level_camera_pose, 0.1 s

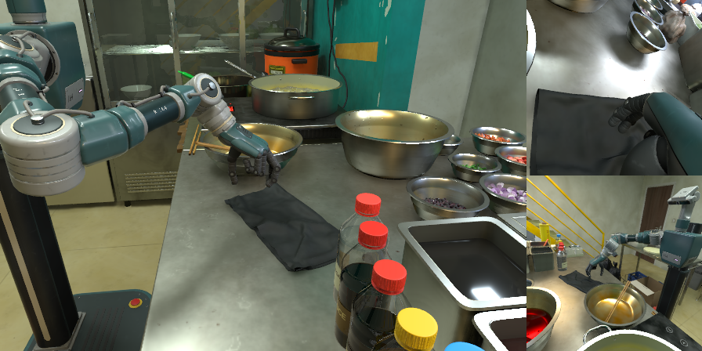R -28 372 771, 0 100 0, 100 0 -6, 63, tips 15 8 124, 24 86 125, 6 86 125, -10 40 66, -21 39 59. Camera 1253, 0 43 91, 100 0 0
R493593443500600500600500494063t500500500i500500500m500500500r500500500l500500500

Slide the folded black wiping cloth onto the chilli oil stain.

R496594440501600500598499480068t500497500i500503500m500503500r500500499
